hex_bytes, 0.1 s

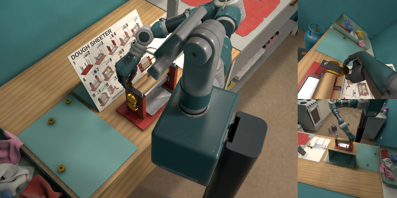R -81 1025 858, 0 100 0, -77 0 -63, 6, tips 3 32 124, 27 62 125, 6 45 70, -10 42 62, -22 41 56. Base. Camera 1220, 0 80 60, 100 0 0

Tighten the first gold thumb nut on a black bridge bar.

800800800800800800FE68197FF7FF7EC8017FF800800800800800800800800800800800800
